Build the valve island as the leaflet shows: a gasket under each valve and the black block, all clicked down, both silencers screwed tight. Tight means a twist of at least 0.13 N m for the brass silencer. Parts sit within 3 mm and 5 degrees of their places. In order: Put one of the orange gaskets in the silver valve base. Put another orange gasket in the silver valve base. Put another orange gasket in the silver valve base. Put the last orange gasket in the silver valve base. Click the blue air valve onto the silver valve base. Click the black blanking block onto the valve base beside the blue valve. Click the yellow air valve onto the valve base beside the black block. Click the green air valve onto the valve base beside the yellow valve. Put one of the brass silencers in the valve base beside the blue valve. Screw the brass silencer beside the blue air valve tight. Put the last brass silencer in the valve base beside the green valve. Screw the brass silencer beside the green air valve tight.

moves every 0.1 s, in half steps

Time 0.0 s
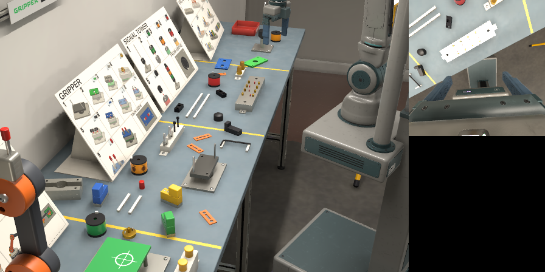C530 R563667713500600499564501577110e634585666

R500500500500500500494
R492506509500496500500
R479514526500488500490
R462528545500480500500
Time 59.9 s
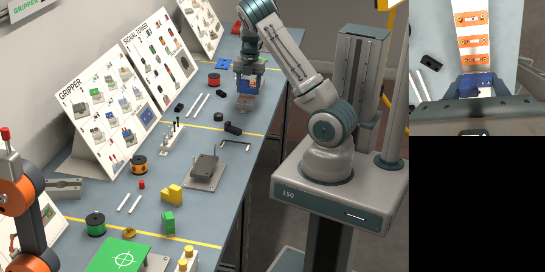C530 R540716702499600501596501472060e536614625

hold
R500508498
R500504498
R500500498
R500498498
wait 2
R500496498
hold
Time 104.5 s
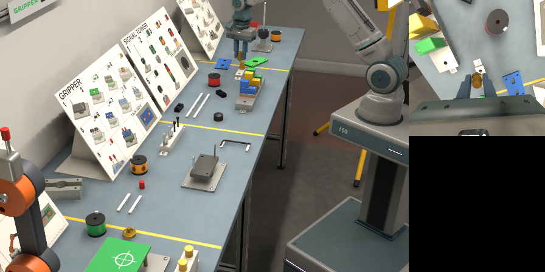C530 R534702757500600500411500546024e598613706

R497458395499414498500
R498476386500420500500
R500484383500422500500
R500484383500424500500
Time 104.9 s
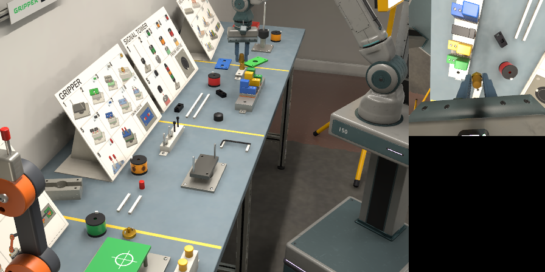C530 R534697733501600501401501489024e605603697

R500484383499424498500
R502484382497424499500
R504484381498424501500
R505486383498424501500
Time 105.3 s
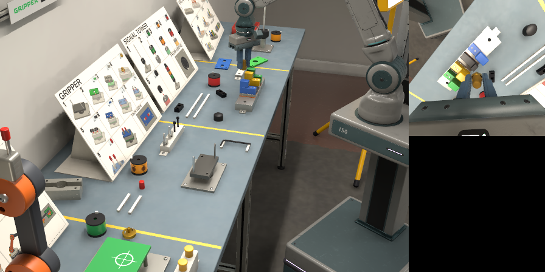C530 R534694708500600501420501439024e611598689

R503504388500422500500
R501526402500424500500
R498554430499450498500
R499572461
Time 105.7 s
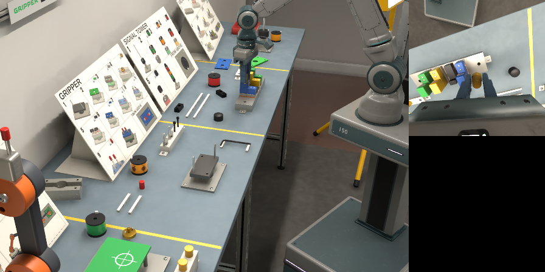C530 R534701690501600501453501412024e611597685

R499574483
R500562496
R502544499
R500530500
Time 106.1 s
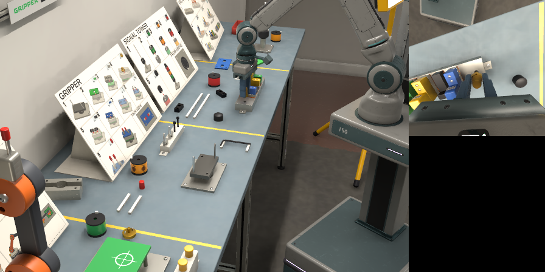C530 R534713689501600501453501412024e605600687

R500516500
R500510500
hold
R500502500
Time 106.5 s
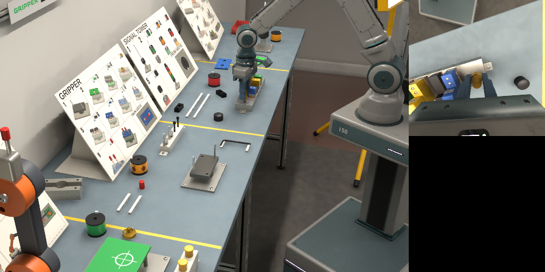C530 R534715689501600501453501412024e604601687

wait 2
R502504499
R506508499
R506508499
R503506501501502502500
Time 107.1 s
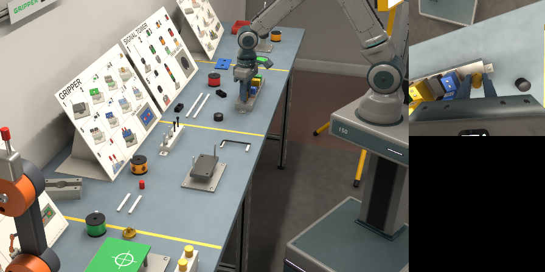C530 R535716689501600501453501412024e604601687

R500506500501516502500
R499506498500538500500
R500504500500574500500
R500504500500604500500
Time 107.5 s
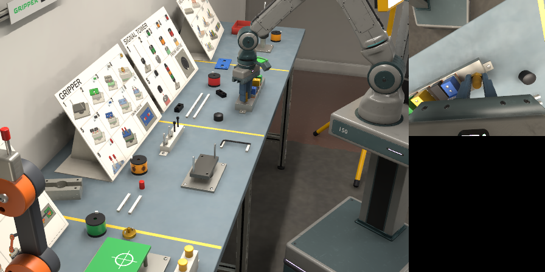C530 R535717689500600501431501427024e603601685

R500504500500620500500
R500504500500624500500
R500504500500626500500
R500504500500626500500
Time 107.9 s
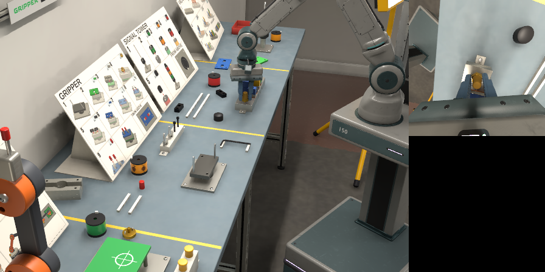C530 R535717690501600500400501504024e602601679

R500504500500626500500
R500504500500626500500
R500504500500626500500
R500504500500626500500
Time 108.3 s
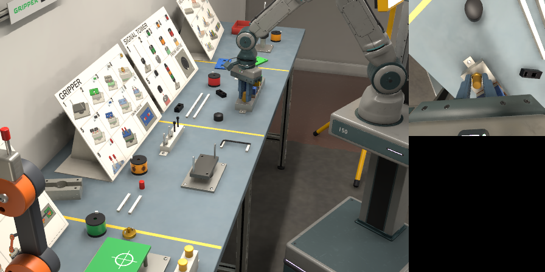C530 R535717690500600500440501580024e600601672

R502504499500626500500
R502504499500626500500
R502504499500624500500
R502504499500624500500
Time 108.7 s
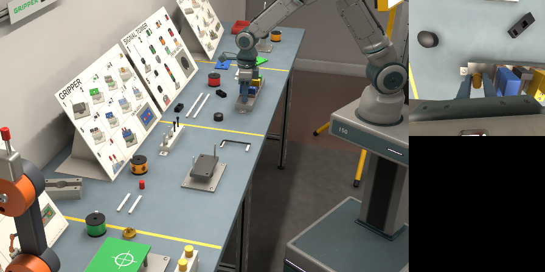C530 R536717691500600499523501597024e599602665

R502506499499626498500
R502506499499626498500
R502504499500626500500
R503504501500626500500
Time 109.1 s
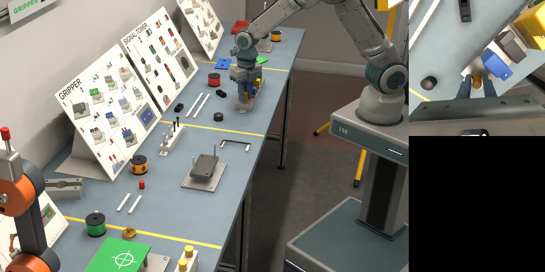C530 R536717690499600500590501544024e597604658

R502504499500626500500
R502504499500624500500
R502504499500624500500
R502504499500626500500
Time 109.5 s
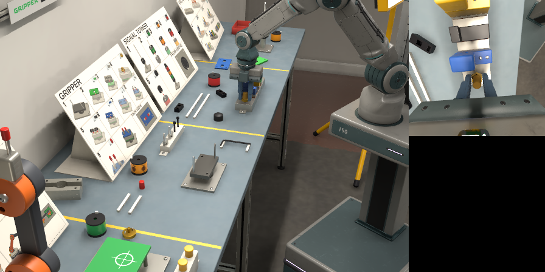C530 R536717689499600500592501460024e595607650

R502504499500626500500
R502506499500626500500
R501506497500626500500
R501506497500626500500
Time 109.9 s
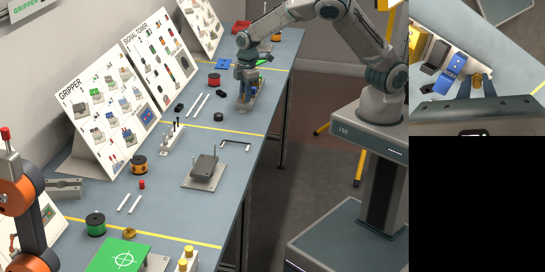C530 R536717689499600501527501404024e592611641

R502506499499624498500
R500504500499616498500e481542454
R500504500500576500500
R500504500500532500500
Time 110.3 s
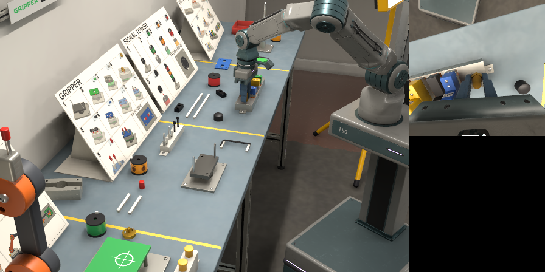C530 R535717689500600501454500411024e589618632

hold
hold
R500504500500502500514
R500504500500502500509
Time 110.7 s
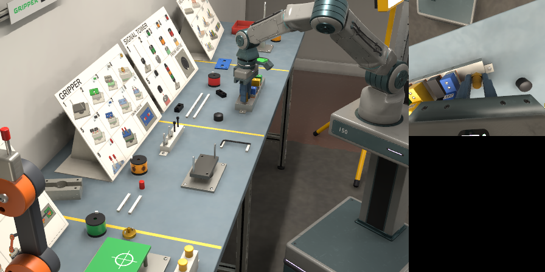C530 R535717689500600500452500413028e589618632

hold
hold
R500500500500492500500
R500496500500450500500
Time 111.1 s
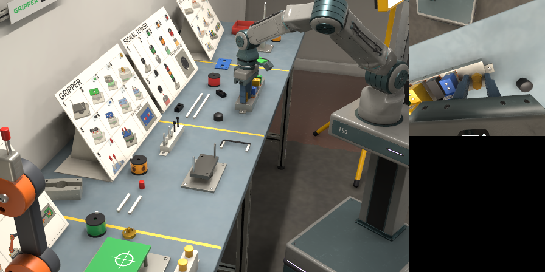C530 R535718689500600501453500412033e589619632

R500494500500406500500
R501494502500382500500
R500498500500378500500
R498500501500378500500
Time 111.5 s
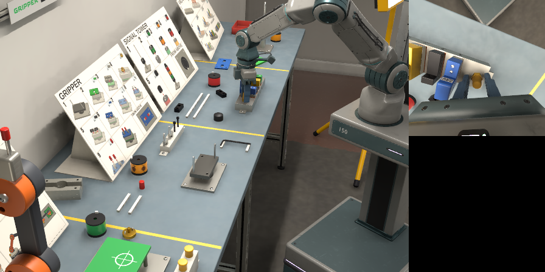C530 R536717689500600500525500403033e592612640

R500500500500378500500
R501498502500376500500
R500498500500376500500
R501498502500378500500
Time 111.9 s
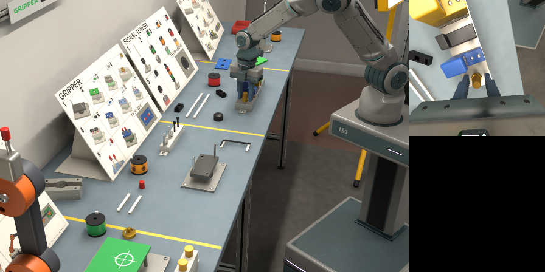C530 R536717689499600500590501457033e595607649

R500500500500378500500
R500500500498378501500
R499500498500378500500
R499500498500378500500
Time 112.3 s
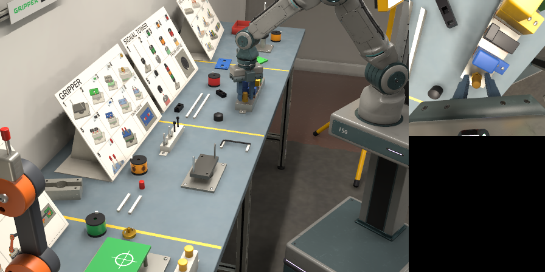C530 R536717690499600500591501541033e597604658

R501500497500376500500
R500500500500376500500
R501500502500378500500
R500500500500378500500
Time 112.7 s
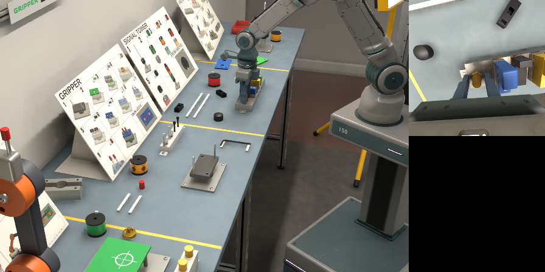C530 R536717690500600499527501596033e599602665

R502498499500378500500
R502500499500378500500
R500500500500376500500
R500500500500376500500
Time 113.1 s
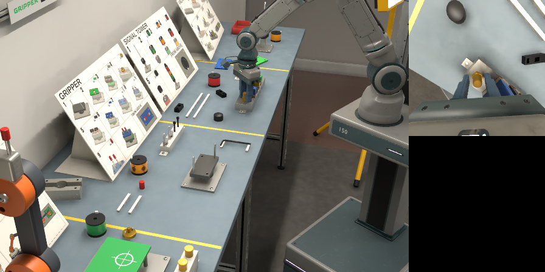C530 R536717690500600499443501582033e601601672

R500500500500378500500
R502500499500378500500
R501500502500386500467
R501500502500426500500
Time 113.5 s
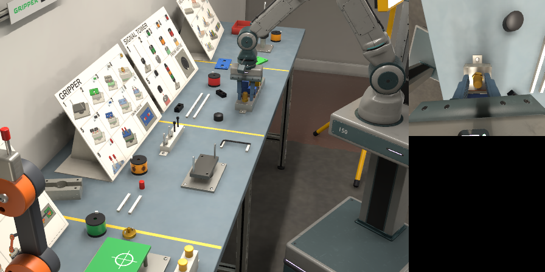C530 R535717690501600500401501512028e602601678

R500500500500470500500
hold
R504500498500508500500
R504500498500550500500
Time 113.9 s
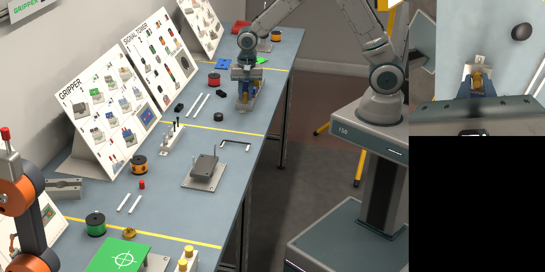C530 R535717690500600500400501498024e602601679

R502500499499594498500
R502500499499620498500
R502500499500626500500
R502500499500626500500
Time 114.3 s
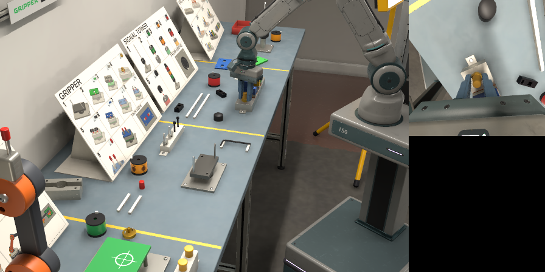C530 R535717691500600500426500567024e601601674

R502500499499624498500
R502500499499624498500
R502500499500622500500
R502500499500622500500
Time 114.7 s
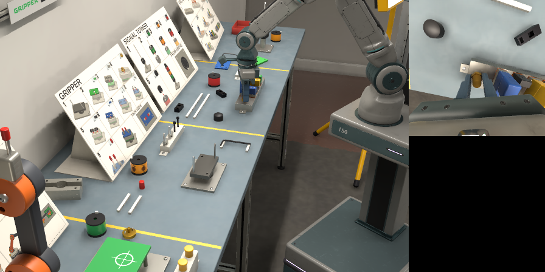C530 R536717691500600499504501600024e600601667

R502500499499624498500
R502500499499624498500
R502500499500622500500
R502500499500622500500
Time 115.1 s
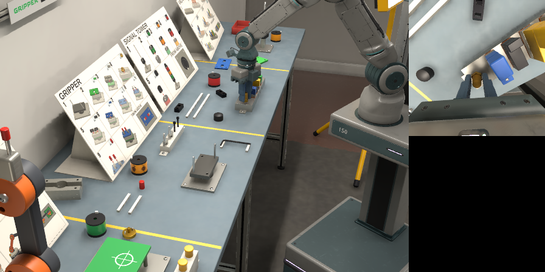C530 R536717690499600499579501561024e598603660

R502500499500624500500e488514455
R502500499500624500500
R502500499500622500500
R502500499500622500500
